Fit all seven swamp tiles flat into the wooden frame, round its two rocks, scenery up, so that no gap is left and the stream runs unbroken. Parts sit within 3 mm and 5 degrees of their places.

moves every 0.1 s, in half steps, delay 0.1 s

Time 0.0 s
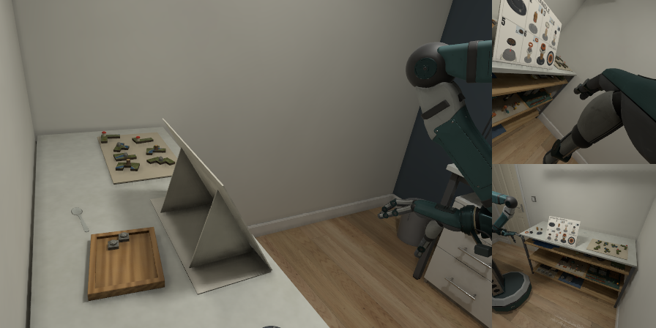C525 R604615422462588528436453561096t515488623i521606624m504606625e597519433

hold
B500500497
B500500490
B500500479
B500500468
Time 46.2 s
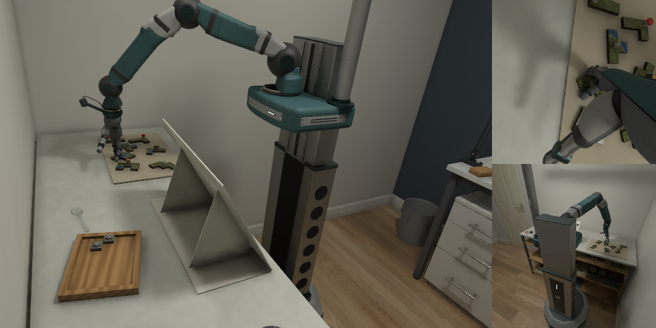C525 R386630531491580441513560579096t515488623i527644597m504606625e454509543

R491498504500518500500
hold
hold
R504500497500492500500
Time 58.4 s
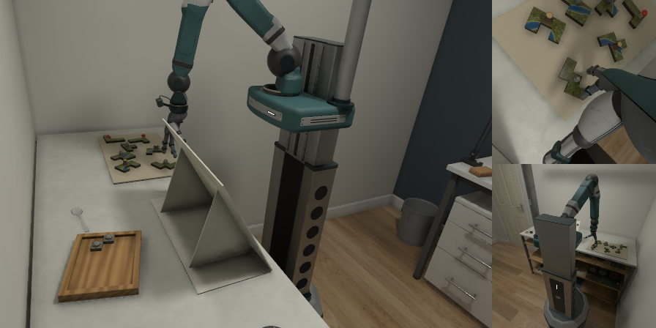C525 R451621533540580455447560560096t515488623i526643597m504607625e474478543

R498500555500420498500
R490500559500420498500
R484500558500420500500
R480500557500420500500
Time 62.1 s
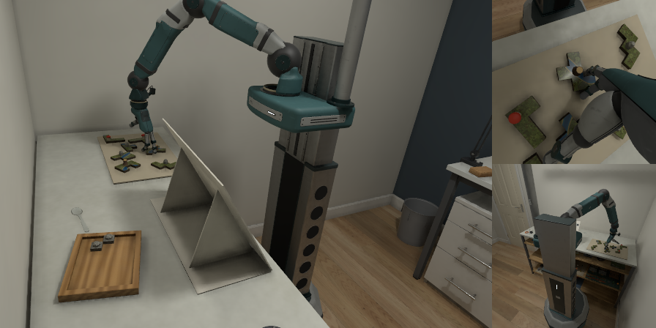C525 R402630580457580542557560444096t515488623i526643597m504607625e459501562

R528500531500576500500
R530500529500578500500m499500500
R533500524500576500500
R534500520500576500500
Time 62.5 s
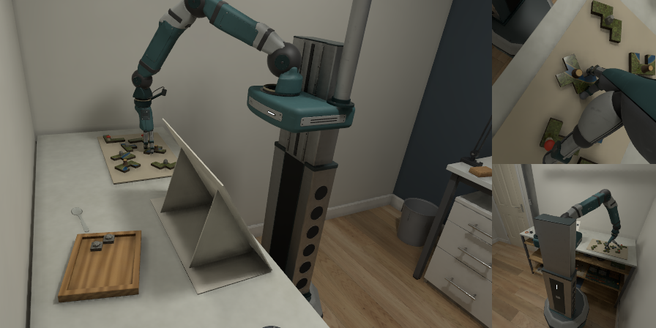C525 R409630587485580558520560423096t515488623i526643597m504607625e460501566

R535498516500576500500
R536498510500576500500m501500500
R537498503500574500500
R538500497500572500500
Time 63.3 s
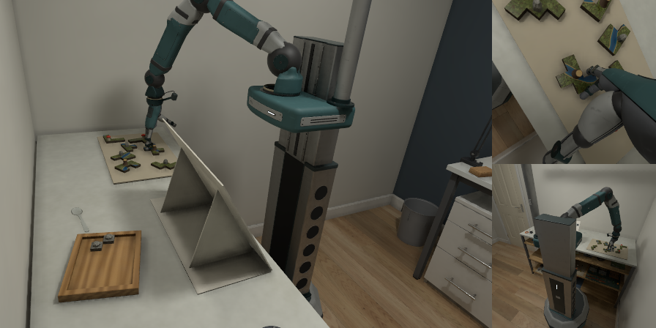C525 R425630589541580544445560442096t515488623i526643597m504607625e463497571

R531500480500570498500
R528500475500570500500
R523500471500570500500
R519500468500568500500
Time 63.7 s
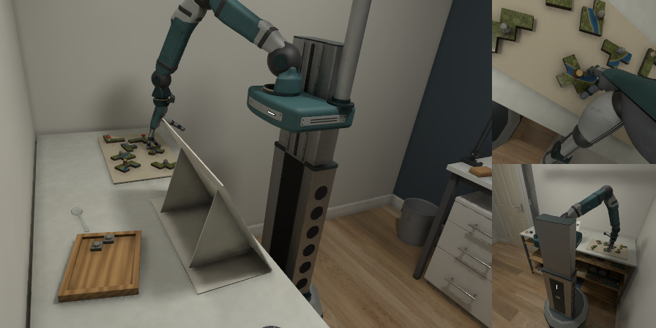C525 R433630584558580515423560480096t515488623i527643597m504607625e465494571

R512500467500568500500
R510502466500568500500
R506502466500568500500
R502502465500566500500
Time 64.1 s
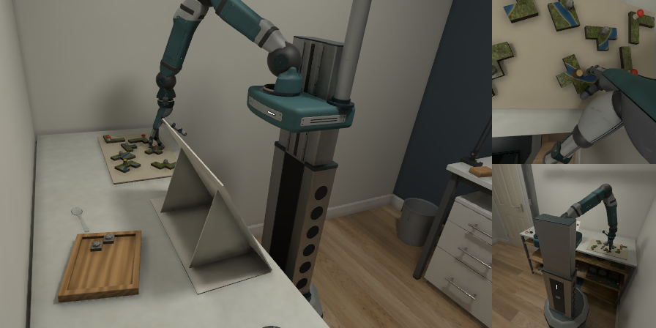C525 R436630576559580486422560518096t515488623i526643597m504607625e466492570

R498502466500566500500
R494500467500566500500
R492500469500566500500m499500500
R488500470500566500500
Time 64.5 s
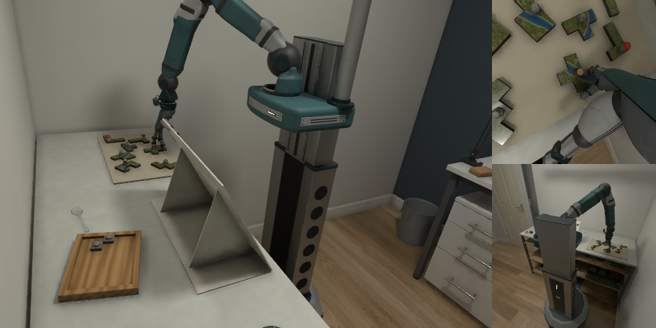C525 R436631569548580464436560548096t515488623i527643597m504606625e466491567

R484500470500564500500
R479498471500564500500m501500500
R477496474500564500500m501500500
R474498478500564500500
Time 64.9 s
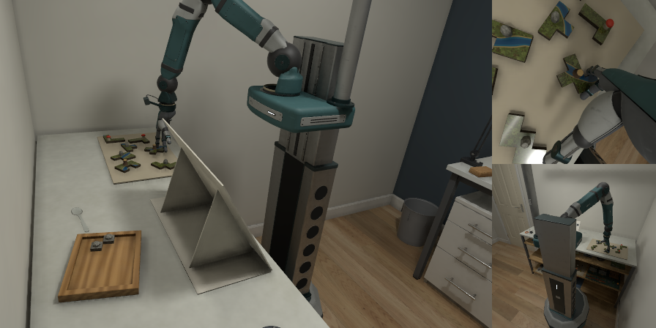C525 R432630561524580445468560573096t515488623i527643597m503606625e466490563

R472500481500566500500
R470502483500566500500
R469502487500566500500
R466500492500564500500
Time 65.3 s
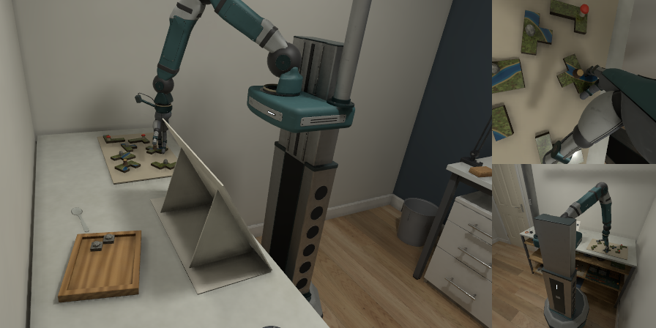C525 R426630557500580440500560580096t515488623i527643597m504606625e465490559

R467500496500560500500
R473500499500546500500
R482502499500530500500
R492502499500516500500
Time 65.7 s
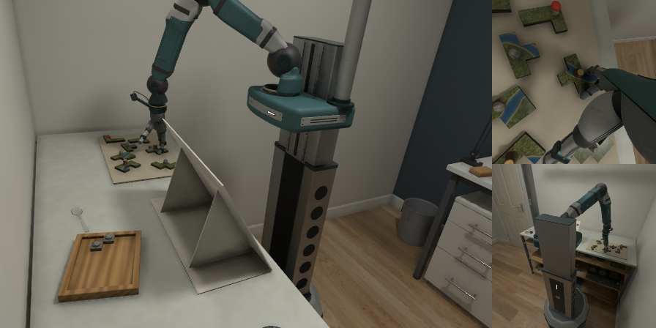C525 R418630556473580446536560571096t515488623i527643597m504606625e463492557

hold
R500500500
hold
R500500500500498500500
R506500497500488500500
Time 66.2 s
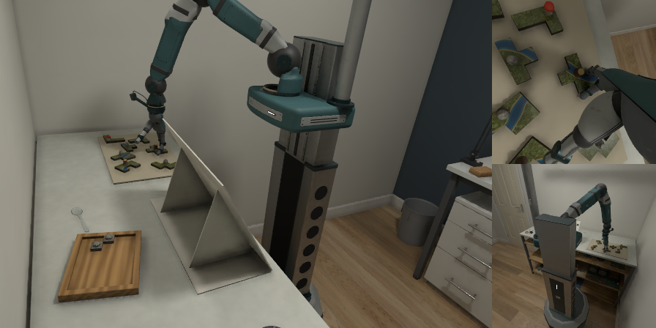C525 R416631556469580448541560569096t515488623i526643597m504606625e463492557

R513498496500478500500
R521496494500466500500
R524492496500458500500
R522476496500464500500
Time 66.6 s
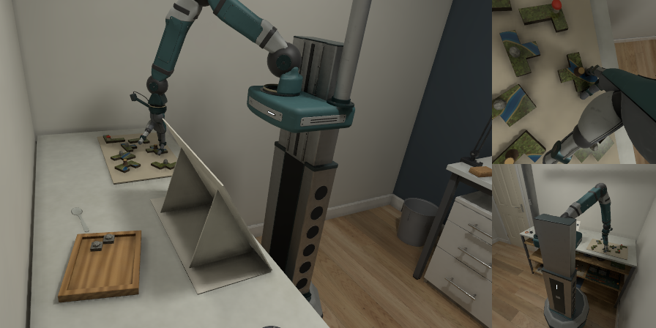C525 R418630555475580445534560572096t515488623i526643597m504606625e463491557

R516460497500476500500
R509458496500488500500
R504466497
R500480498
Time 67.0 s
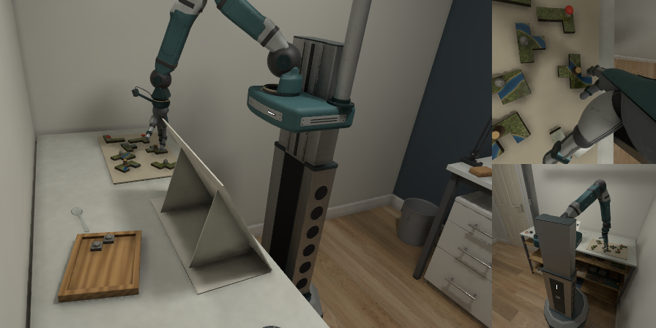C525 R423624554488580441516560578096t515488623i526643597m504606625e468486557

hold
hold
hold
R494502511501492504500t500516501i496463525m500488500
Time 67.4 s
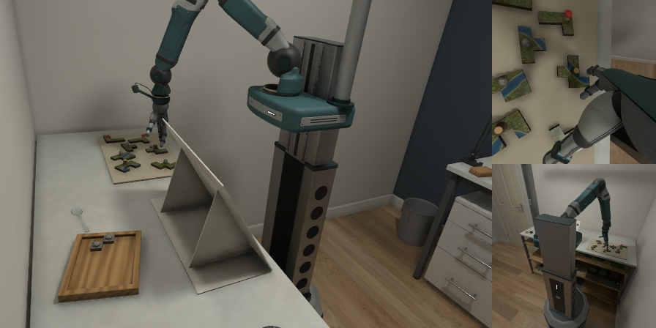C525 R423621554488580441516560578096t515488623i526643597m504606625e469484556

R487502527502480510500i495443528
R476504547505464517500t500514501i495449522m500488500
R469506565511450524500t500508500i498469507m500488500
R461506574518440529500t500505500i499482501m500488500
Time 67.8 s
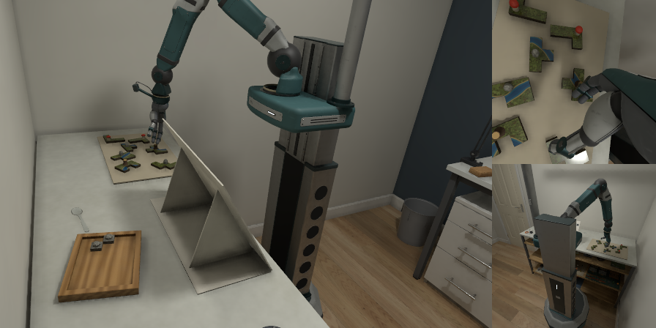C525 R420622561492580441496559581074t515503624i521590625m504594625e469485559

R457504577523434528500t500505499i500486500m500488500
R454504582529432527500t500507499i500488500m500488500
R456504583535432526500t500510500i500490500m500488500
R460504581541432523500t500511500i500496500m500488500
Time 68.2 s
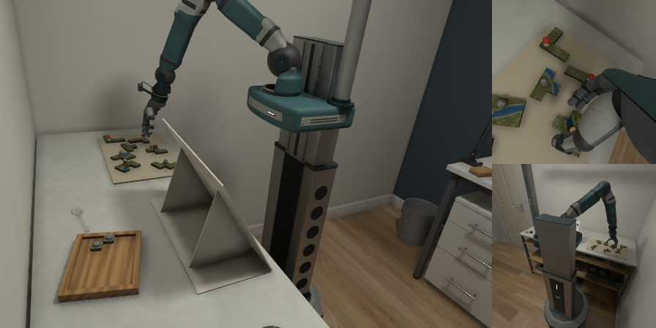C525 R411623577501589454449540576050t515511624i521573625m504578625e468488567

R463504574544434520500t500511500i500496500m500495500
R464506568546436518500t500505500i500501500
R468512561545444514500t501507499i500492499m500497499
R476522547537460512500t500502500i500499500m500498500
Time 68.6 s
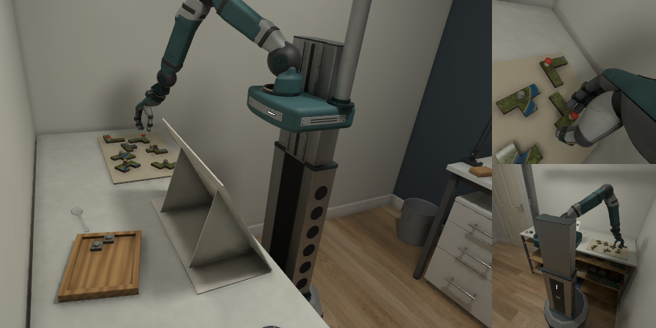C525 R403625593503599485415511552033t515522624i521569625m504571625e467492573

R485530531524474508500t500506499i500496499m500498499
R493528516513488504500t501519495i500489497m500493498
R497520507t500504500i500498500m500499500
R500510502t501511497i500494498m500495499
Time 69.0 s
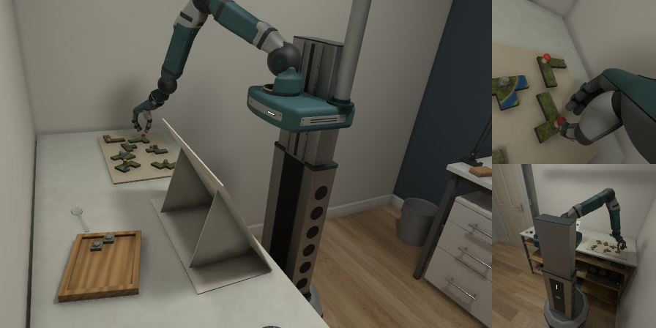C525 R400630599500600500408500538021t515529623i521563624m504567624e465498576

Rt499490503i500509502m500504502
hold
hold
R500506500
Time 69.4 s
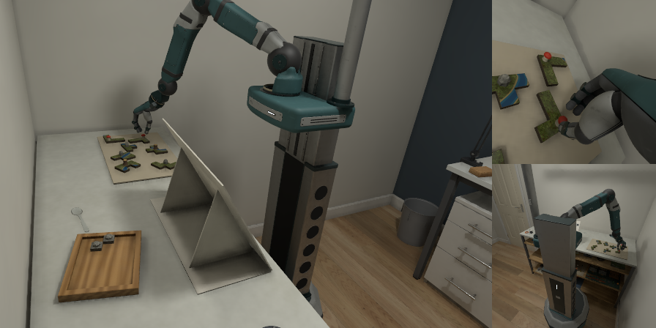C525 R400631599500600500408500538024t515528624i521567625m504568625e464499577

R498510502
R498518502
R500522502
R502522502
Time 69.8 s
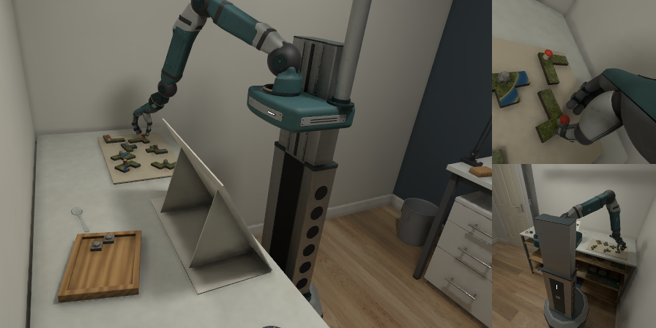C525 R400634599500600500408500538028t515526624i521568625m504569626e463501577

R502516502
R500508500
R500502500
hold
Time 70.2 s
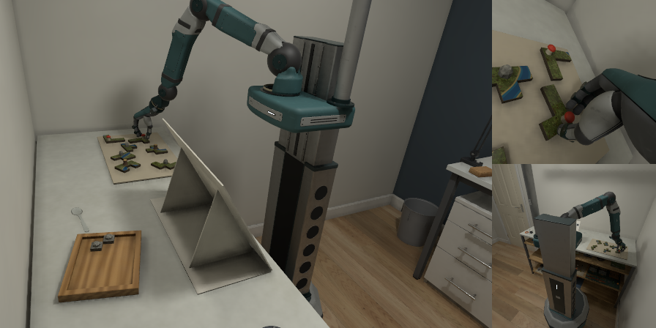C525 R400636600500600500408500538028t515526624i521568625m504569626e462504578

hold
R500502500t500506500i500496500m500494500
R500504498
Rt500506500i500496500m500494500
Rt500505500i500495500m500494500
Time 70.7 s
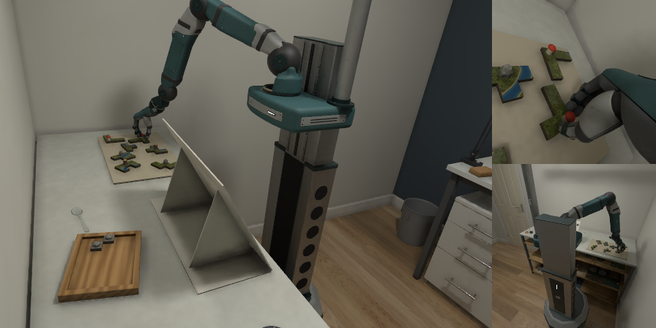C525 R400637599500600500408500538019t515530624i521565625m504564626e462504578

Rt500504500m500494500
Rt500505500i500495500m500494500
Rt500505500i500495500m500494499
Rt500501500i500495500m500494500
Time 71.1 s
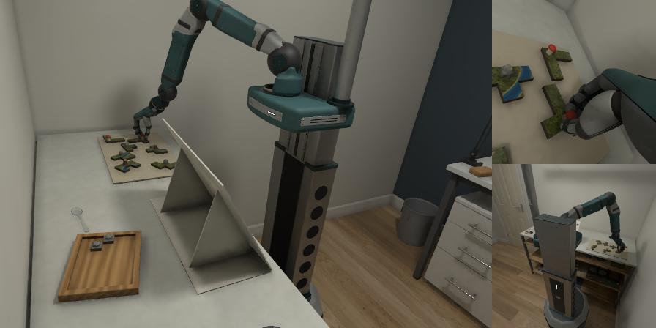C525 R400637599500600500408500538010t515534625i521560626m504557626e462504578

Rt500500499i500500499m500494499
Rt501506498i500497499m500498499
Rt501512496i500496498m500499498
R500500500t501515496i500494498m500499498
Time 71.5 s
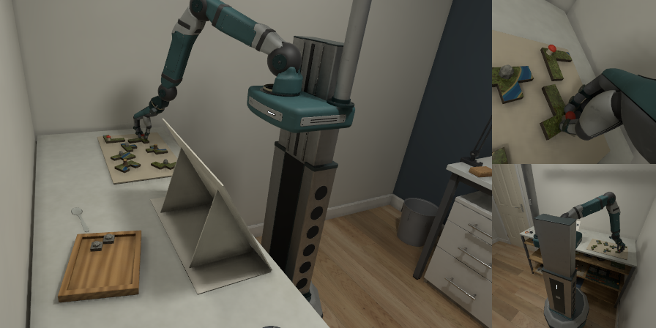C525 R400637599500600500408500538008t515533625i521559625m504555626e462504578

R498494500m500497498
R498482502t501511497i499493498
R500470502
R500462500
